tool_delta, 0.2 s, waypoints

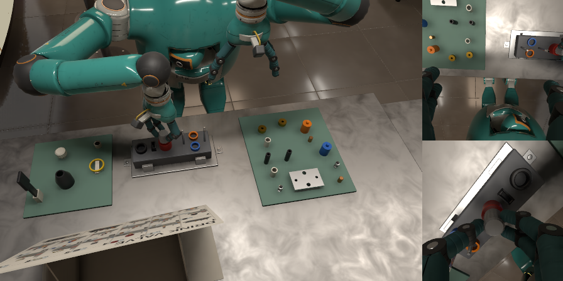R -122 706 513, -3 100 2, -80 -4 60, 18, tips 0 -18 145, 12 17 147, -12 17 146. L 79 532 567, 0 100 0, -99 0 -16, 126, tips 0 75 145, 12 -74 147, -12 -74 147. Base. Camera 821, 1 82 57, 100 -1 0

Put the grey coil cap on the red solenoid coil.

R499500500499500513485t500514494i500488495m500489496 L500500500 B499500500
